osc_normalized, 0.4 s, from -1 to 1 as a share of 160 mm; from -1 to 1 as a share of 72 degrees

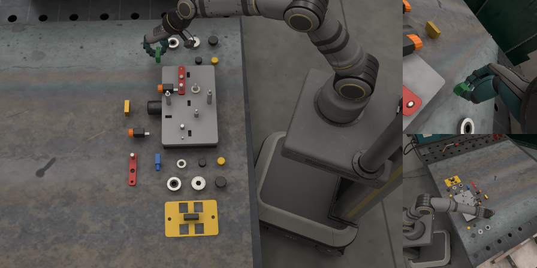R 618 50 60, 0 0 -100, 92 38 0, 9, tips 13 28 104, 20 50 105, 5 50 105. Base. Camera 216 764 1215, 14 -40 -91, -93 -36 1

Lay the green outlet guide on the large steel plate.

[0.001, 0.001, -0.068, 0.000, 0.000, 0.000, 1.00, 0.000, 0.000, 0.000, 0.000, 0.000, 0.000, 0.000, 0.000, 0.000, 0.000, 0.000, 0.000]
